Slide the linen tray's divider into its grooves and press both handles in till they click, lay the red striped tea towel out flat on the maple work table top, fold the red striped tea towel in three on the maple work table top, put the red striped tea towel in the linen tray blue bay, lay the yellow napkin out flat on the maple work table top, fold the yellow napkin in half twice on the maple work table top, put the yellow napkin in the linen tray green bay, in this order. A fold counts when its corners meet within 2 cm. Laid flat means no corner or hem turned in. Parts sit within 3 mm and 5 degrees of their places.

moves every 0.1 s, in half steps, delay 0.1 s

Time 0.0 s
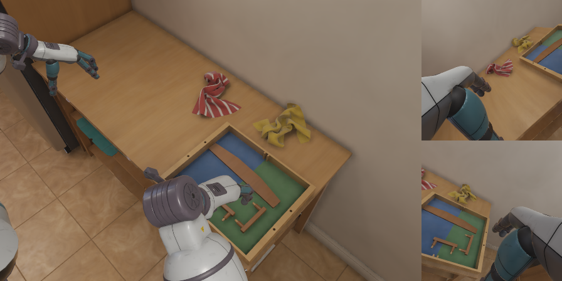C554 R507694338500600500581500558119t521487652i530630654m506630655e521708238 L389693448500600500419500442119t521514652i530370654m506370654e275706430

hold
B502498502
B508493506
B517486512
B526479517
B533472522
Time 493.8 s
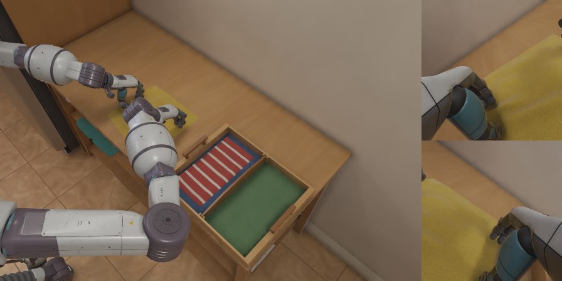C554 R457768459502600501567498574075t521511653i530606655m506606654e474704328 L413772500502600502433503426044t521475653i530411655m506410654e281709505

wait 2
Lt500506500
R500502500 L497510499502500499500t500504500
R498506501501502502500 L497510499507500495500t501503500
R494510502499506503500 L497508499510500492500t501505500i500497500m500497500
R491512504 L498508501510500492500t501506500i500495500m500496500
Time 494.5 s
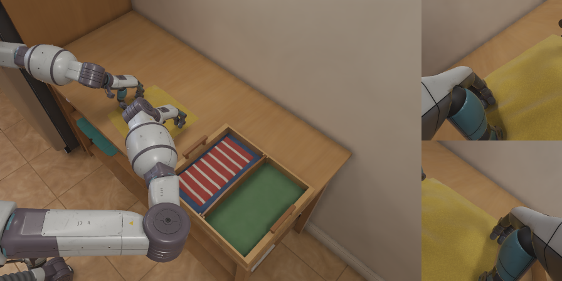C554 R457768458501600501568498574075t521511653i530606655m506606654e474704328 L413772500503600503433504426048t521479653i530411655m506410654e281709505

R490514506 L504508505508500493500t501504500i500497499m500497500
R494518502 L507508508t501507500i500495499m500495500e503500501
R498520501 L507510508t501507500i500495500m500494500
R502518499 Lm500495500
R501512502 L503510501500500500500
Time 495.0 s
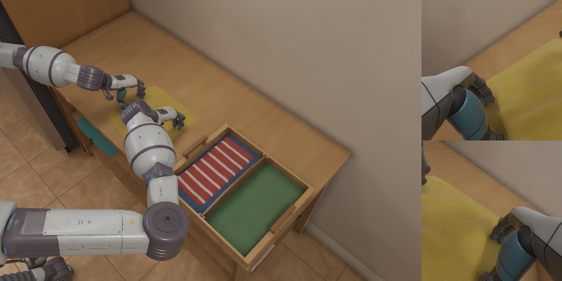C554 R455772459501600501569499572075t521510653i530606655m506606654e473707329 L415771502507600507433510426064t521487653i530403654m506402654e280709505

L500512500495500504500t502500501i500499500
L501514502489500511500
L501514502487500512500t502499501
L503512501490500508500
L500508500495500504500t502500500
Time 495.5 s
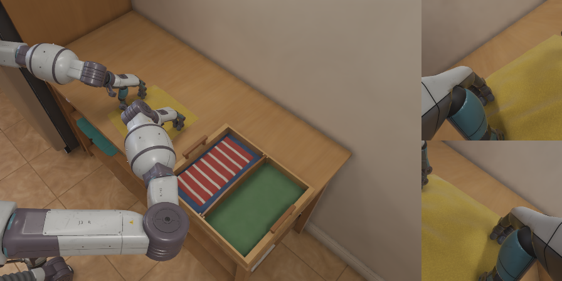C554 R455772459501600501569499572075t521510653i530606655m506605654e473707330 L415772502501600501433501426064t521485654i530402655m506401654e283708505

L500508500t500496499i500502500m500501500
L499510498t500488499i500508500m500504500
Rm500501501 Lt500486498i500510499m500505499
Rt501500501 L497510497t500481497i500515498m500508499
L497510497t500486498i500512498m500508499
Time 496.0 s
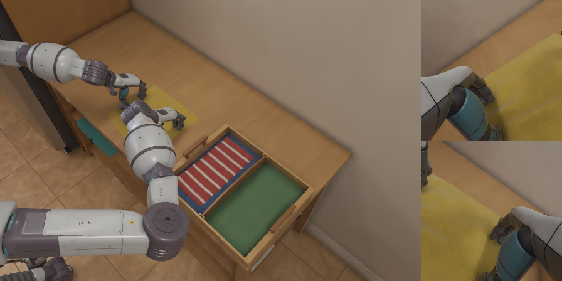C554 R455772459501600501569499572075t521510653i530606655m506605654e473707330 L415772502500600499432500426047t522474652i530408654m506405654e283708505

R502510499m501502501 L497508497t499506501i500497501m500500501
Rt501500500 L497506497t499510502i500494501m500498501
Rt501501500i500499500m500499500 L496506495i500493502m500498502
Rt500505500i500497500m500498500 L497508497t500502501i500497501m500500501
Rt500509500i500494500m500496500 L497508497t500497500i500500501m500500501
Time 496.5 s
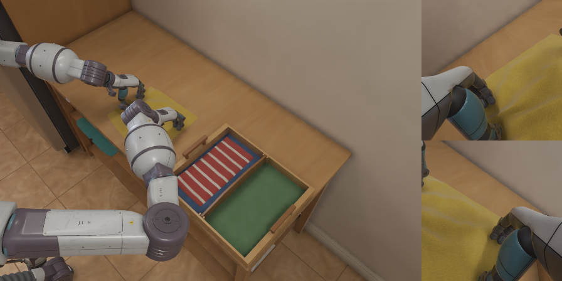C554 R455772459501600501569499572075t521510654i530606655m506605655e473707329 L414772501500600499432499426045t521475653i530411654m506408654e282708505

L497510497t501491499i500504499m500502499
Rt500506500i500498500 L497510497t501485497i500509498m500504499
Ri500499500m500497500 L497510497i500510498m500505499
L497508497t501484496i500512498m500506499
Rt501502500i500501500 L497508497t501486496i500511498m500506499
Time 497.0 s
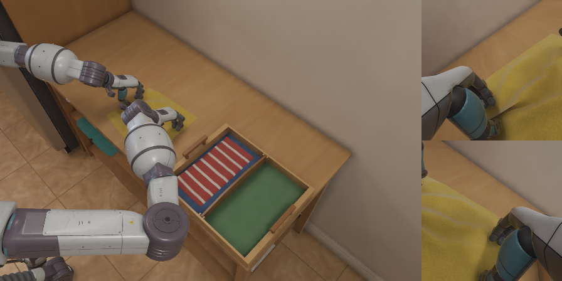C554 R455772459500600500569500572067t521513654i530600655m506602654e473707329 L413773500500600499432499426025t522461651i529418653m506412653e282709505

L497506497t501488497m500506499
L497506497t500495499m500504500
Lt499503502i500499501m500502501
Rt500502500 L499504498t499507503i500497502
Lt499508504i500497502m500500502
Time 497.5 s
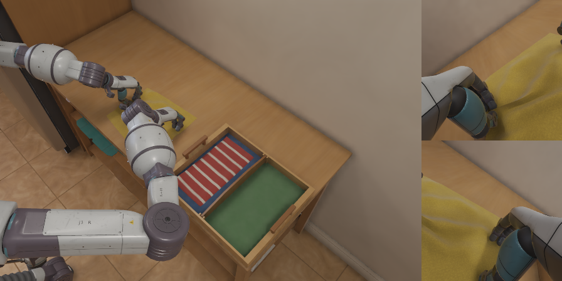C554 R455772459500600500569500572068t521513654i530601655m506601654e473707329 L412773500499600499432499426007t523451649i529426652m506419652e281709505

Rt500501500 Lt499507503i500497502
Lt499512503i500491502m500498502
Lt499514502i501488502m500495502
Lt499514502i501487502
Lt500511501i501490501m500495501
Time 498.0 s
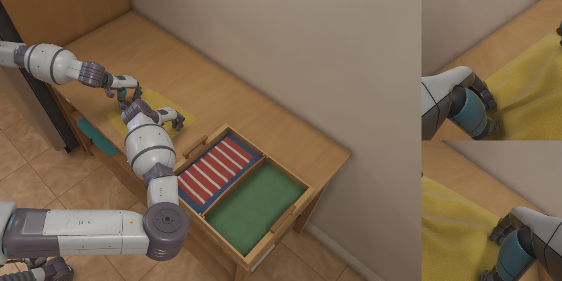C554 R455772459500600500569499572068t521513654i530601655m506601654e473707330 L412772499500600499432499426023t521463653i530420654m506418654e281708505

Lt500507500i500492501m500496501
hold
hold
Lt500498500
Lt500496500i500497501
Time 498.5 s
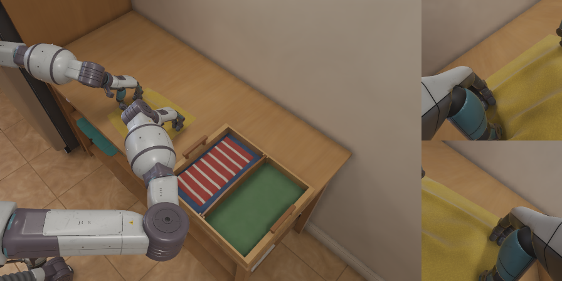C554 R455772459500600501569499572068t521513654i530601655m506601654e473707330 L412772499500600499432499426039t521474653i530413655m506415654e281708505

Lt500495500
Li500498501
hold
Li500499501
Lm499499501
Li500499500
L501510502501500502500i500499500
L500510500506500498500i500502500m500501500
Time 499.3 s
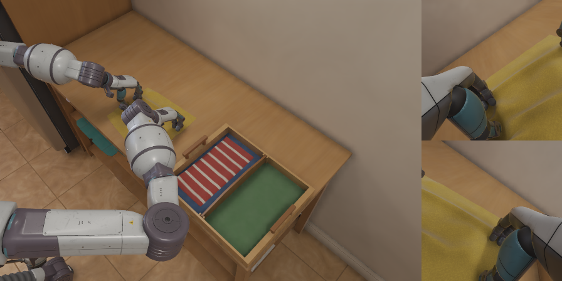C554 R455772459500600501569499572068t521513654i530601655m506601654e473707330 L412772499500600499432500426034t521469653i530414655m505414655e281708505

L499510498507500495500t500499500i500502500
L498510501507500495500t501493499i500506499m501503499
Lt502484496i500511497m501506498
Lt502475493i500515495m501509497
L501510504501498497500t502478494i500512496
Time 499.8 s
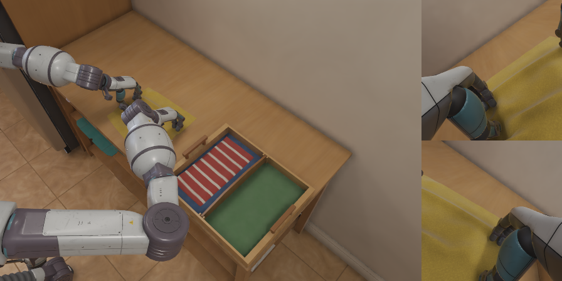C554 R455772459500600501569499572067t521513654i530601655m506601654e473707329 L412772499503600503432504426020t522461652i530423653m506419654e280710505

L503506501t501488497m500505499
Lt501494499i500505500m500504500
Li500506499
Lt500493497i499507498m500504499
Lt500490497i499509498m500505499
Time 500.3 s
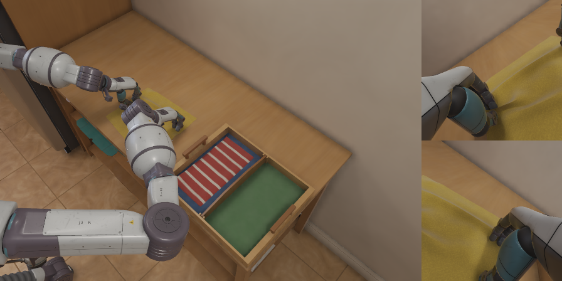C554 R455772459500600500569499572068t521512654i530601655m506600654e473707329 L412773499504600504433506426000t523448649i530429652m506426652e279710505

L501504502502500499500
hold
L501504502t501488496i500510497m500504499
Lm500504499e501494502
Li500511496m500504499
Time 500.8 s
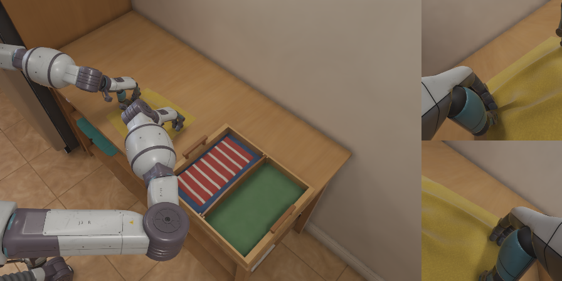C554 R455772459500600501569499572068t521513654i530601655m506600654e473707329 L412773499505600505433507426000t523448650i529430653m506429652e279710505

L501504502500500500500t501487495m500504499
Lm500504499
hold
L501506502t501486495i500512496
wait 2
L501502502m500504499
L501498502t501485495
L501490502i499513495
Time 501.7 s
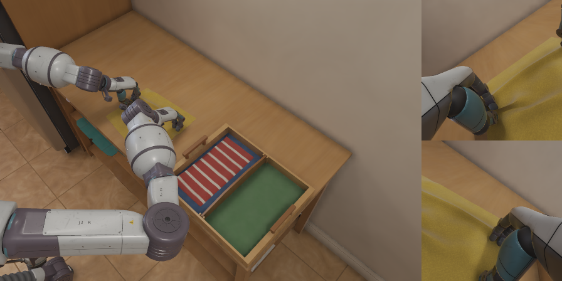C554 R455772459500600500569499572068t521513654i530601655m506600654e473707329 L412773500505600505433507426000t523448651i530430654m506431653e279709505

L500482500499502503500t501485494
L501476502t501485494i499514495m500503499
L501474502496500501500
L501474502496500501500
L502476499t501484494i500515495
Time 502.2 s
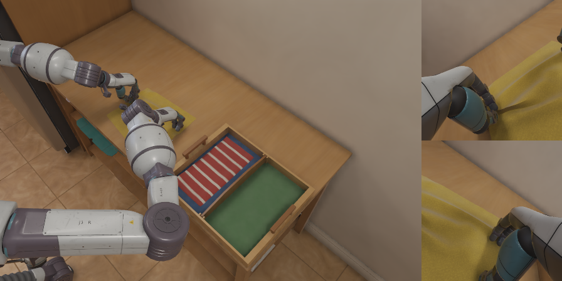C554 R455772459500600500569499572068t521512654i530601655m506600654e473707329 L412767500504600504433505426000t523448651i530430654m506435652e279707505

L502482499499500503500m501502500
L502488499
Li499515494m500503499
Lt501483493
hold
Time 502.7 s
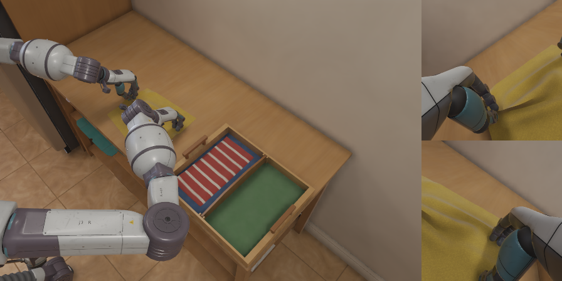C554 R455772459500600500569499572068t521512654i530601655m506600654e473707329 L412764499502600503432504426000t523448651i531431654m506435652e280706506

Li498515494
hold
Rt501505500i500499500m500499500
R500510500501500497500t501510500i500496500m500497500
Rt501518498i500490499m500495499
Rt502530496i500483498m500491499
Rt503533494i500482497m500489498
